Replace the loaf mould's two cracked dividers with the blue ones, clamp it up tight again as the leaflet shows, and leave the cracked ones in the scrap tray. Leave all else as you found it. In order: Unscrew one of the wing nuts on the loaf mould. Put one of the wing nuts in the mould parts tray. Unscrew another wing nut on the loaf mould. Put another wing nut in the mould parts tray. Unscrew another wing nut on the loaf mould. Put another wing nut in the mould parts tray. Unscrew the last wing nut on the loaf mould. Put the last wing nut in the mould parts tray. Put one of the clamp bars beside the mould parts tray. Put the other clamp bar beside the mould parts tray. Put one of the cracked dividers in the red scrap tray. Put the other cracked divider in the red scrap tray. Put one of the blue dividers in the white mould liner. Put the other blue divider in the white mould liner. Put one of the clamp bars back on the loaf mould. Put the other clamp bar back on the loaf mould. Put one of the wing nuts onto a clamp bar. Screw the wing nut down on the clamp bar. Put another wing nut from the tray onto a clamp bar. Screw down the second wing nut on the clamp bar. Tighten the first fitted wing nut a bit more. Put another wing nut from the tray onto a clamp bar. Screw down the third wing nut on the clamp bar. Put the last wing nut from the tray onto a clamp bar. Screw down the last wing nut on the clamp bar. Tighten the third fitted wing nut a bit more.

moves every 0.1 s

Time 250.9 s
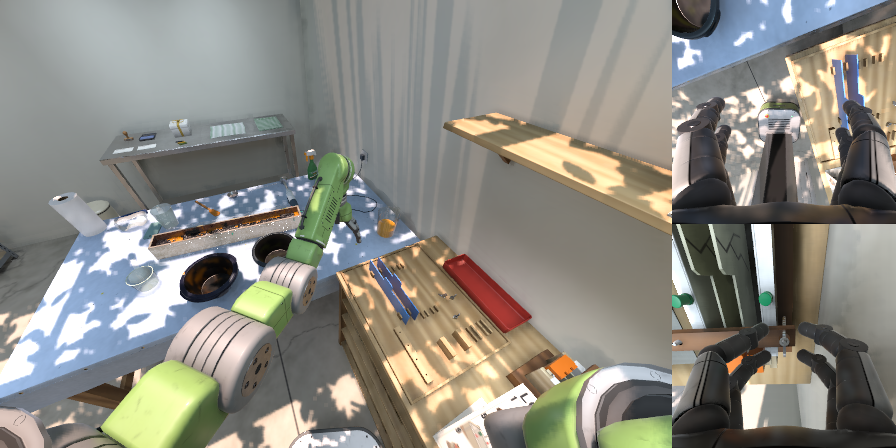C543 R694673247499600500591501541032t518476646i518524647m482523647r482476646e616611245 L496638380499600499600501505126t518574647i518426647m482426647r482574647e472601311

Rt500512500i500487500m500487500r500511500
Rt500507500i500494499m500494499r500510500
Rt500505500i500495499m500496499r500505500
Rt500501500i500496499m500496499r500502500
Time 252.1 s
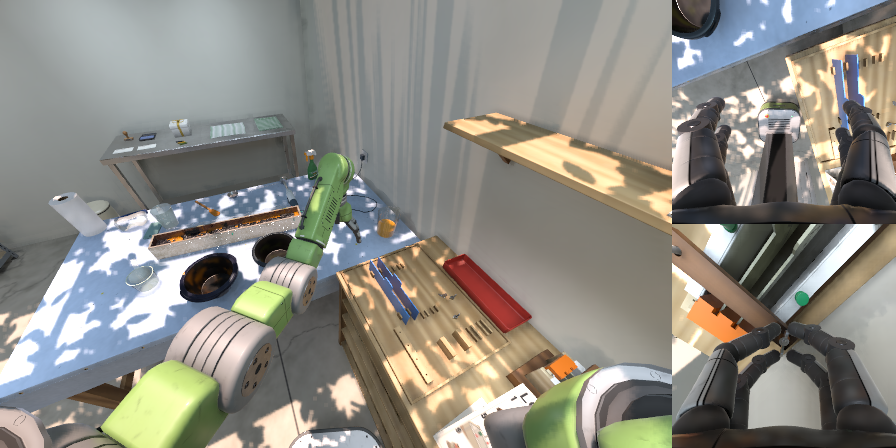C543 R694673246499600499527501596008t518489646i518513647m482511647r482487647e617609245 L496638380499600499600501505126t518574647i518426647m482426647r482574647e472601311

R499499499500442500500
R498499499500442500500i500499500e501491501
R498498499500442500500t500501500i500497499
R498499499500442500500i500496499r500504499
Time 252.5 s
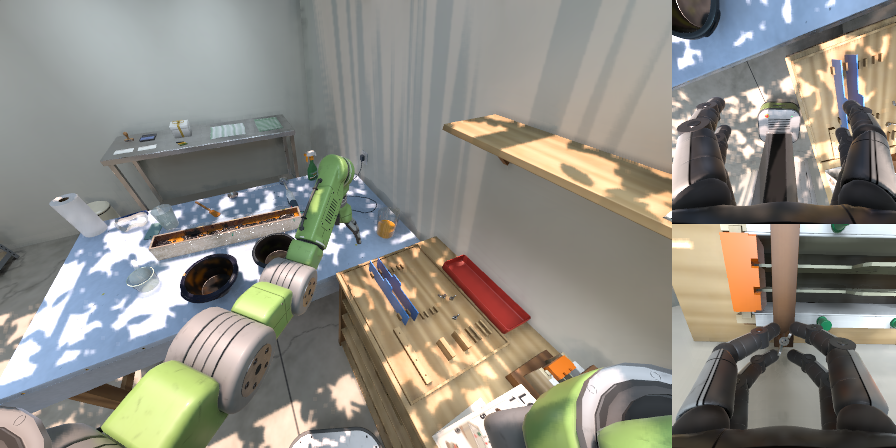C543 R694674246500600499446501584009t518489646i518514648m482511647r482486648e617608245 L496639380499600499600501505126t518574647i518426647m482426647r482574647e472601311

R498499499500442500500i500495499r500505499
R498498499500443500500r500506498
R499498499500443499500i500495498
R498498499501442500500i500496498r500506498
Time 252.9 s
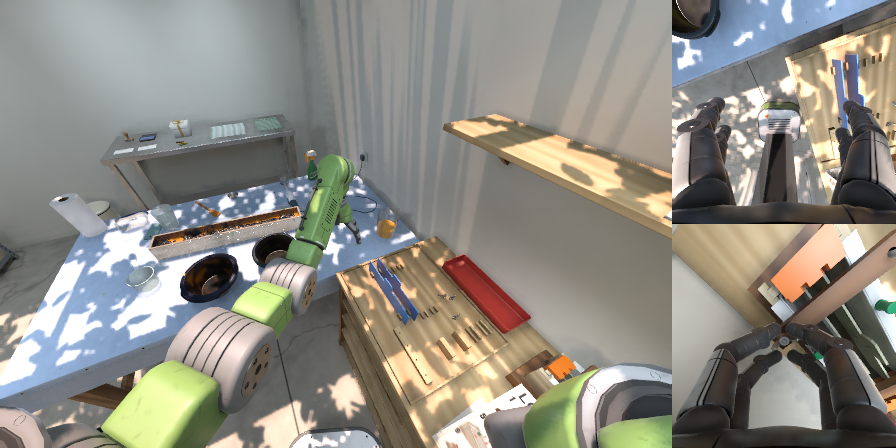C543 R694674247501600500401501517004t518490646i518510647m482511647r482491646e617606245 L496639380499600499600501505126t518574647i518426647m482426647r482574647e472602311

R498499499500442500500i500500499r500501500
R499498499500443500500i500501500r500499500e502490501
R498499499500444500500i500502501r500498501 Le501501501
R499498499501447500500e501491500
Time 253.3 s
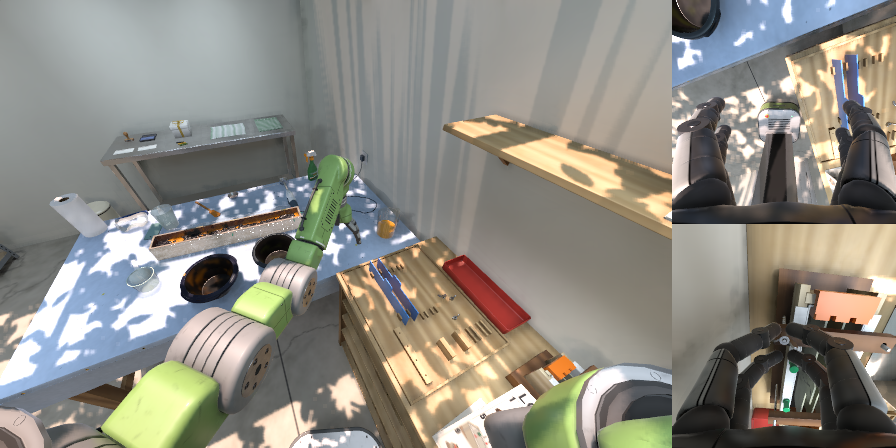C543 R694674247500600500420500440005t518490646i518510646m482511647r482490646e617603245 L496639380499600499600501505126t518574647i518426647m482426647r482574647e472601311

R498500498500460500500
R499497499500481499500r500499500
R498500499500495500500
Rt500499501m500499500
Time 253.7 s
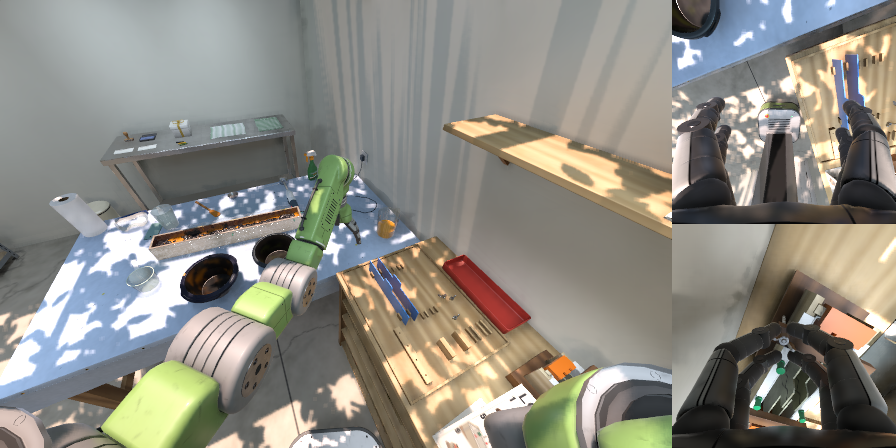C543 R695674247500600500439500421005t519490646i518511647m482511647r482489647e617602245 L496639380499600499600501505126t518574647i518426647m482426647r482574647e472602311

hold
Rm500499499
Rt500493500i500505500m500505499r500495500
Rt500486500i500511500m500512499r500489500
Rt500482499i500513500m500517499r500487500
